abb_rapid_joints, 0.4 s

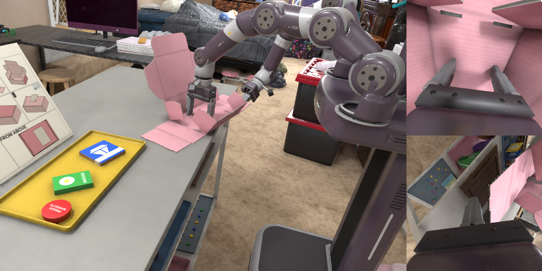R joints 40 38 68 55 68 51 -78, 431 -293 764, 42 60 -68, 20 67 71, 0. L joints -23 58 20 54 0 47 -85, 541 -15 815, 0 0 -100, 95 -30 0, 80. Torso joints 691. Base. Camera 287 980 1283, 20 -86 -47, -96 -27 10
T_ROB_R: MoveAbsJ [40.4,38.2,67.7,54.6,67.8,51.5,-77.8], vmax, fine, tool0;
T_ROB_R: g_MoveTo 0.0;
T_ROB_L: MoveAbsJ [-22.9,58.2,20.1,54.2,-0.1,47.4,-84.7], vmax, fine, tool0;
T_ROB_L: g_MoveTo 80.2;
Set_torso [691.2];
Set_base [0.0,0.0,0.0];

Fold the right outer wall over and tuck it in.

T_ROB_R: MoveAbsJ [38.8,29.0,66.3,62.8,67.5,51.7,-74.7], vmax, fine, tool0;
T_ROB_L: MoveAbsJ [-22.9,58.6,21.8,52.4,-0.2,47.0,-84.6], vmax, fine, tool0;
Set_torso [694.2];
